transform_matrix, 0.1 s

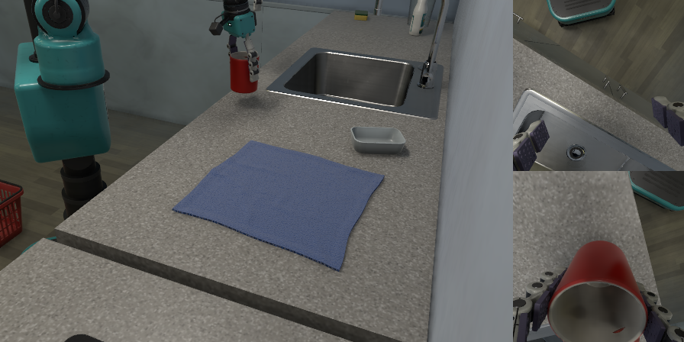R 468 -248 1008, 17 4 -99, -21 98 0, 76. L 589 21 1121, 0 0 -100, 0 100 0, 116. Camera 19 -1349 1405, 35 78 -52, 92 -39 3
right matrix: -0.964 -0.208 0.167 0.468 -0.205 0.978 0.036 -0.248 -0.171 0.000 -0.985 1.008; gripper: 0.076
left matrix: -1.000 0.000 -0.002 0.589 0.000 1.000 0.002 0.021 0.002 0.002 -1.000 1.121; gripper: 0.116

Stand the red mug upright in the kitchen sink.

right matrix: -0.967 -0.195 0.167 0.492 -0.192 0.981 0.034 -0.240 -0.170 0.001 -0.985 1.010; gripper: 0.066
left matrix: -1.000 0.000 0.000 0.589 0.000 1.000 0.001 0.021 0.000 0.001 -1.000 1.121
